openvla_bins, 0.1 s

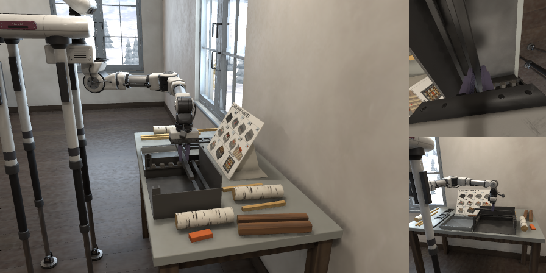R -86 87 1340, -3 93 36, -97 6 -24, 16. Base. Camera 1424, 2 -95 -32

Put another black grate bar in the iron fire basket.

127 133 125 128 128 128 15 128 128 128
